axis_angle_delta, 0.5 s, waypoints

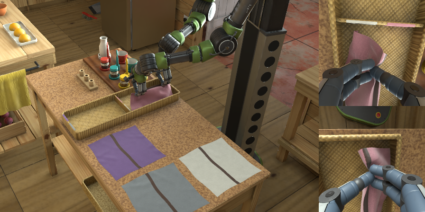R 415 8 91, -5 19 -98, -33 92 20, 0, tips 0 -5 142, 12 6 144, -12 4 144. L 567 50 91, 2 -8 -100, 23 -97 9, 0, tips 0 5 142, 12 -4 144, -12 -6 145. Base. Camera 1007 1490 1183, -28 -74 -61, -94 34 3

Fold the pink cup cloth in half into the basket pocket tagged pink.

right position: 0.8 -3.0 -3.0; rotation: -0.91 -0.19 -0.37 4.7; thumb: 0.0 1.3 -0.7; index: 0.0 -1.1 -0.5; middle: 0.0 -1.0 -0.5
left position: 0.9 -3.0 -2.9; rotation: -0.94 -0.33 0.01 1.1; thumb: 0.0 -1.3 -0.7; index: 0.0 1.0 -0.5; middle: 0.0 1.1 -0.5
base: 0.0 0.0 0.0
